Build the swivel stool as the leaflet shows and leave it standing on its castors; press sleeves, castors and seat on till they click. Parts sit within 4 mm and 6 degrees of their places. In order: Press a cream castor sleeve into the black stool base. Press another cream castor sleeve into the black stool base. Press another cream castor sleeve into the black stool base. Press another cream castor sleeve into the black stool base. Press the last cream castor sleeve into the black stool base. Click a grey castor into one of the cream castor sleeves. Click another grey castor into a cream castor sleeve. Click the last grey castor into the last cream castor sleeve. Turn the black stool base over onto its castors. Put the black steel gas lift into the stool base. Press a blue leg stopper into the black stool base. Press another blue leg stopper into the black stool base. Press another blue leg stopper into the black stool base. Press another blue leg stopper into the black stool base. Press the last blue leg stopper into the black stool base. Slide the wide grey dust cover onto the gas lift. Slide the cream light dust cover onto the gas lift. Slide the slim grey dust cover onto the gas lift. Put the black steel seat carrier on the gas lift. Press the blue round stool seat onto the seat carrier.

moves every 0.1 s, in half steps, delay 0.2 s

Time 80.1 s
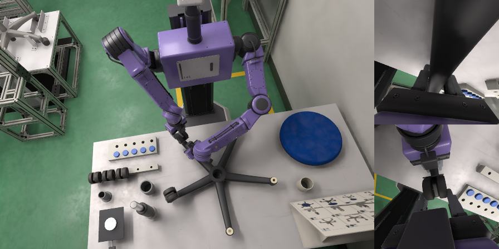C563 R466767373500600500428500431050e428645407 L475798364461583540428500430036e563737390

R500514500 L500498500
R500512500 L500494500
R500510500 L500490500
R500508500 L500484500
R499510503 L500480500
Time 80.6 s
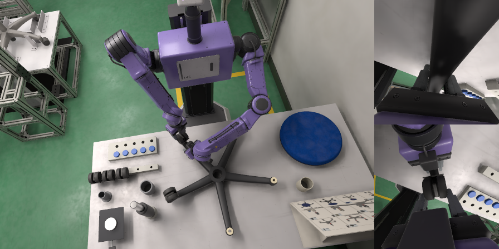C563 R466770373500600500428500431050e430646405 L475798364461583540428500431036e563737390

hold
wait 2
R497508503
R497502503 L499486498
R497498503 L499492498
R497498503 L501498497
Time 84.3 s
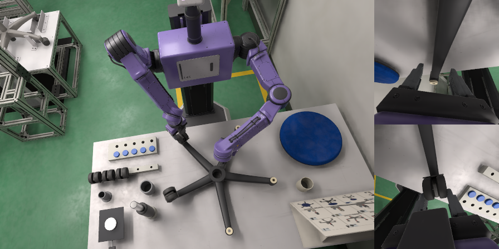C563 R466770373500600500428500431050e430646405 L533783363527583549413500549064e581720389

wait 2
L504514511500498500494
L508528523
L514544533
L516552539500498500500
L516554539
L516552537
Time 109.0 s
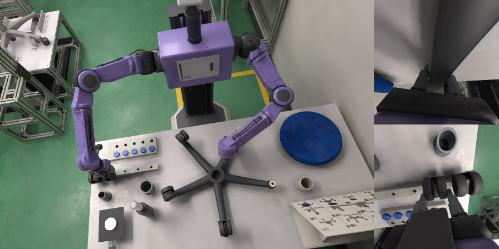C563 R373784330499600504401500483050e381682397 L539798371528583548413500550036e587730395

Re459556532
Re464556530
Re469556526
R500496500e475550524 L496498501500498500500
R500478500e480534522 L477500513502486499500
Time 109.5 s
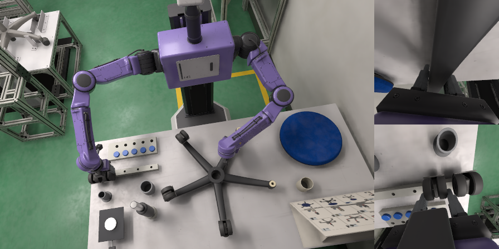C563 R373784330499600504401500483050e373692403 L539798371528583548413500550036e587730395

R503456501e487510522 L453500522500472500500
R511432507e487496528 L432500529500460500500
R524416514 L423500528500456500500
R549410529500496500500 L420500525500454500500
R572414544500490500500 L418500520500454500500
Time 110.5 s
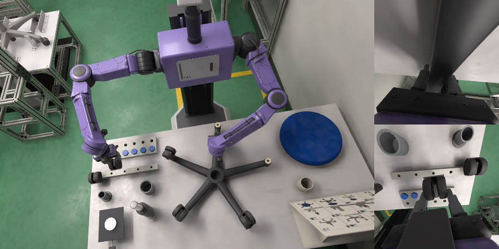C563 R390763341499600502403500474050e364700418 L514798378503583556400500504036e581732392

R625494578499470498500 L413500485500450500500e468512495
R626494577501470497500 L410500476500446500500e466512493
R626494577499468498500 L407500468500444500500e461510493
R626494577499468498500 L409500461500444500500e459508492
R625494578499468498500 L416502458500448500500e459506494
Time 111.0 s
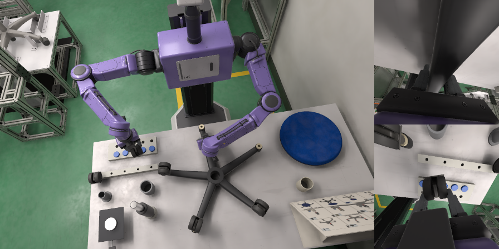C563 R415762356499600501411500454050e363703421 L495798376484583553404500471036e574735391

R626494577501470497500e533430450 L427502457500452500500e464506494
R627496573501470497500e546420438 L435502458500456500500e466504495
R626498558501476497500e567408426 L446500458500460500500e473502495
R623502540499480498500 L458500462500466500500e478502498
R620504518 L475500473500476500500
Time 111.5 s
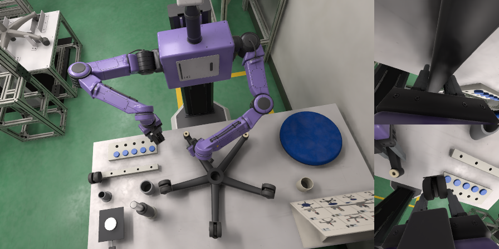C563 R440760371499600500423499436050e368691413 L479798368467583545419500441036e566736390

R614506503501492497500
R596506495 L498502494
R574506492
R545504494
R523502498
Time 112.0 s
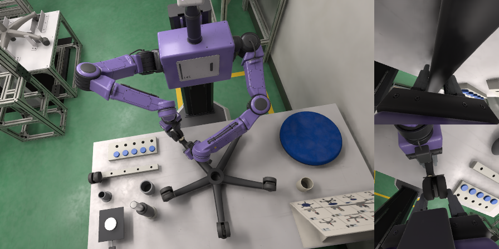C563 R462761373499600500428499431050e387674396 L474798364462583541426500432036e562736389

hold
hold
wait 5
R503502501
R503506501
R505510502
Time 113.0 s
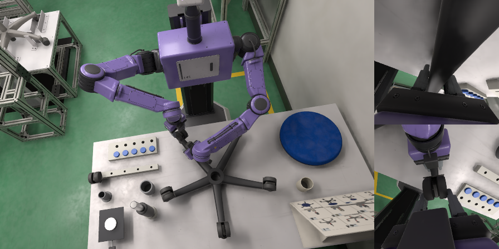C563 R466762372500600500428500431050e392673393 L474798364462583541427500432036e562736389

R505512502
R504514500e503510490
R503514501
R502514499
R502512499
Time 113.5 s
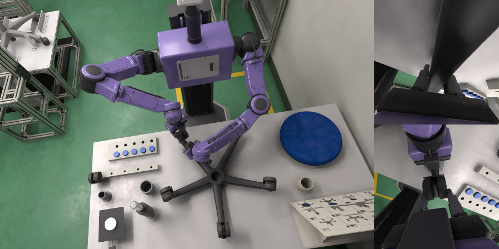C563 R467764373500600500428500431050e393673392 L474798364462583541427500432036e562736389

R501514502
R503514501
R500514500
R500514500
R500514500
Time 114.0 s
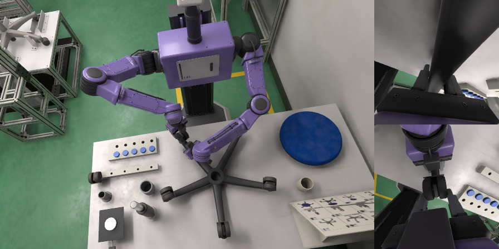C563 R467767373500600500428500431050e394675390 L474798364462583541427500432036e562736389

R500514500
R502514499 L504498499
R502512499 L504494499
R502510499 L502490499
R500510500 L502486499
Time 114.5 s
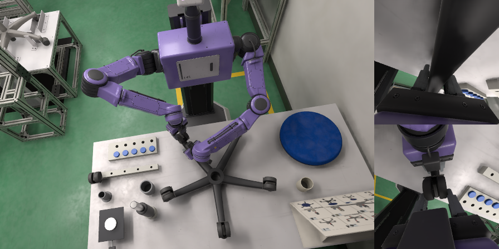C563 R467770373500600500428500431050e395676389 L474798364462583541427500432036e562736389

L501482497
R499510503 L501480497
R497510503
hold
hold
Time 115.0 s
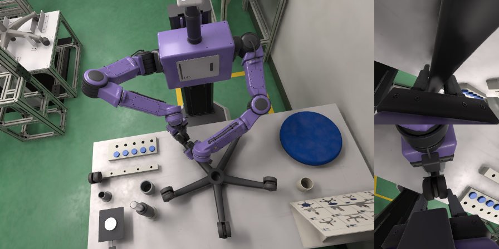C563 R467770372502600500428501431050e394676389 L475797364462583541427501432036e563736389

hold
R497506503 L499488498
R497502503501500502514 L499494498
R498502505501500502513 L500498500
R499496503 L503508501
R500474500e495492508 L503514501
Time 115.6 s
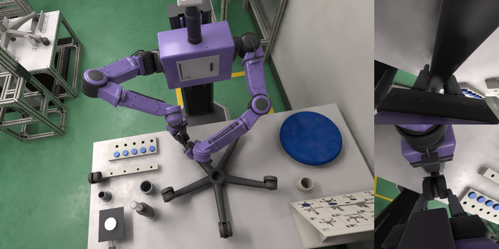C563 R467770372501600500428501431062e394676389 L474796364461582541428500431036e563736389

R495450498499502503500e484486521 L503508501497498499528
R470434488499506503500
R436430477500512500500 L504498499
R401438462500518500503 L511480490
R376448454502524499500e403540585 L522458479
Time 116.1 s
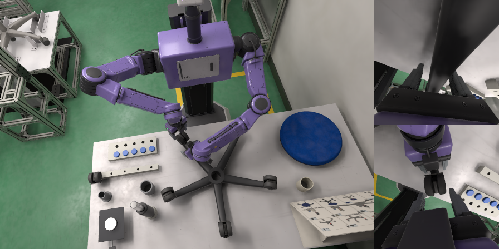C563 R466764372500600499427500431063e392674392 L474797364462583540428500431064e563736389

R364460448501526502497e409556583 L535432468500502500500
R361468447501526502500 L548416463500508500500
R360478445501522502500 L564412472503526501500e517458489
R360486445501520502500 L578416486502546499500e514460493
R358494446501520502500e455584551 L592430500502564499500
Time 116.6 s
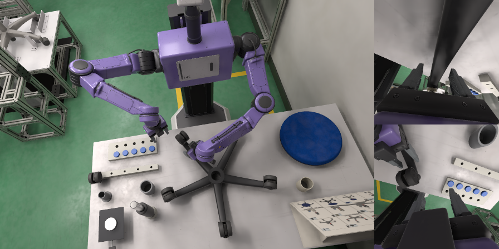C563 R443754363501600499418500443061e373682408 L479789359462583540427500431064e566731388

R358500446501520502500e465582543 L601444508500574500500
R356502444501520502500e475572535 L612466514502578499500
R354502445501518504500e484554525 L620482513502578499500
R356504444501518504500 L614494514502570499500
R359508447501518504500 L604500511502562499500
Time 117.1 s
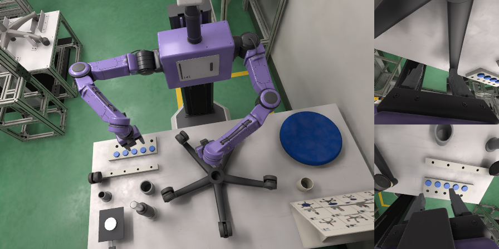C563 R414752352502600500410501456061e364698419 L497774359481583552406500465064e570723387

R366518449499520503500 L598510511502562499500
R371528451499520503500 L597520509502566499500
R381542454499520503500 L596534507501570497500e521492505
R390552457499518503500 L589544505501568497500e522492507
R398562461499518503500 L572544505499558498500e517498505
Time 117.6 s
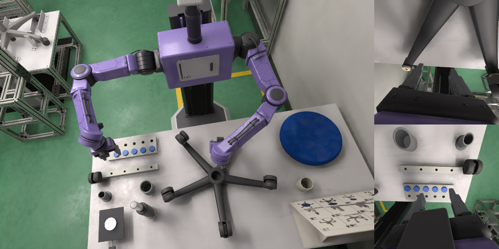C563 R386754341501600500405501468061e363703421 L519775361506583555401500511064e577720388

R403568463499518503500 L555534503500544500500e514496503
R406570464499518503500 L530520502500526500500
R413566466498516501500
R428554471498512501500
R447540477498510501500
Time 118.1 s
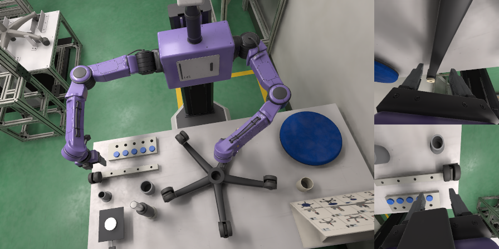C563 R366766333501600500402501480061e365700415 L533782362527583549412500548064e580719389

R467524486
L501500502
hold
hold
hold
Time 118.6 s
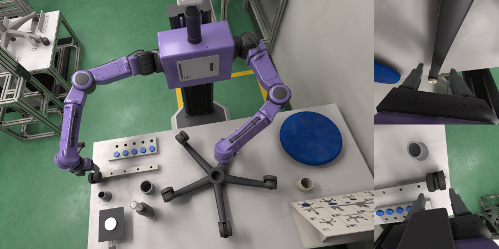C563 R355774328501600500401501487061e368698409 L534783362527583548413500549064e580719389

hold
hold
R501514497503496501500 L506522511500502500494
R500528496507492502500 L512544521500504500500
R500538496507490502500 L519564534
R501540497 L521568535502504499500
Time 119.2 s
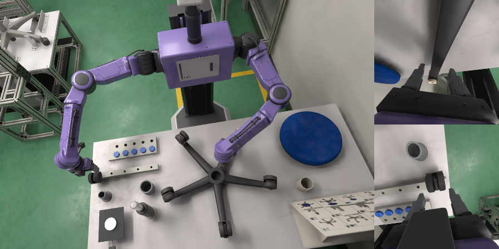C563 R355776328500600501401500485061e369698407 L534785363528583548413500550058e581721390

R502536499503496501500 L521562535e520546520
R499532503 L517550530
R498522501 L509530520
R500512500 L505516509
hold
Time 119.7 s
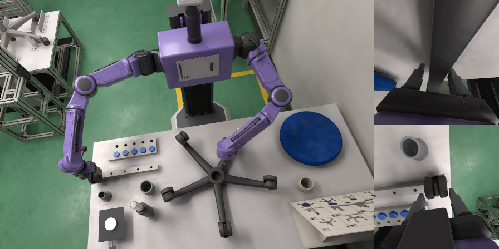C563 R355783328499600504402500482061e371699403 L538796369529582549414500551058e585728393

hold
hold
R500498500500500500460 L500500500498500501460
R500498500500500500460 L500500500500500500460
R500500500500500500460 L500500500500500500460
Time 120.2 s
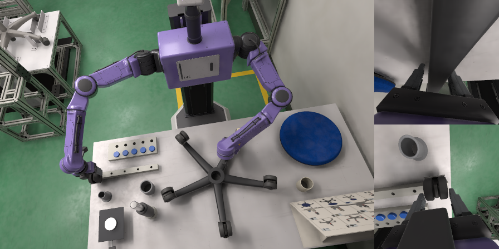C563 R355784328499600504402500482058e371700403 L538798370529583548414500551058e585730394

R500500500500500500490 L500498500500500500490
R500500500500500500490 L500498500501500502490
R500500500500500500490 L500498500501500502490
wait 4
R500478500 L479500512500486500500
R503458501 L455500523500472500500
R510434505 L435500532500460500500
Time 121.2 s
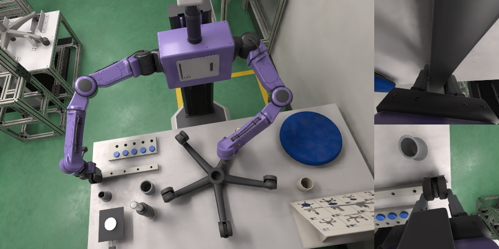C563 R355784328499600504402500482050e371700403 L538798370529583548414500551036e585730394

R524422513 L427498533500456500500e489510498
R548414525500498500500 L417500530501450502500
R570412538499494498500 L405500526501444502500
R593432551499488498500 L394500520501440502500
R609456558499484498500 L392500512501438502500e473516495
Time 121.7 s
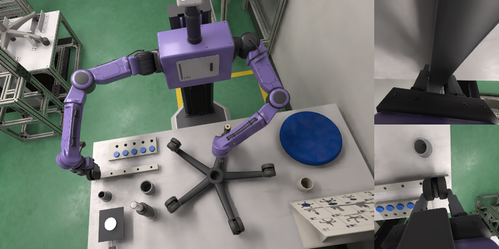C563 R359770330499600503402500481050e369697408 L524798376515583554403501526036e583731393

R619480563502480499500 L398500506499444503500e473518497
R623490563502476499500 L409498497498448501500e473516497
R626492564501476497500 L418498492500454500500e473512497
R624492565499476498500 L422498486501456502500
R624494565499476498500 L425500481500454500500
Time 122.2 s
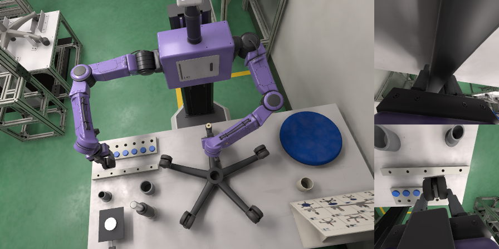C563 R381763341499600502405499469050e363703421 L504798377493583556401501487036e577733391

R624494565499476498500 L425500476500454500500
R625494567499476498500 L422500467498448501500
R625494567499476498500 L419500459500446500500e467510497
R625494567499476498500 L426500455500448500500e467510497
R625494567501476497500e510448471 L435500458500454500500e470508498
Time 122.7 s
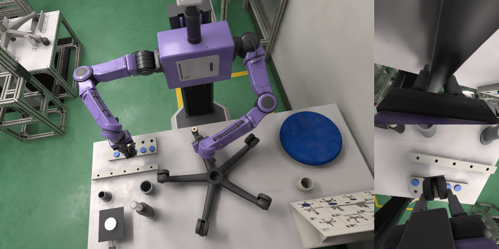C563 R409762356499600501412499452050e362709424 L486798372474583550411500453036e569735390

R625494567501476497500 L450500463500462500500e476504498
R627494566501474497500 L460500468500468500500
R628496564499476498500 L475498479500478500500
R626496558499478498500 L488500490
R623498544499482498500
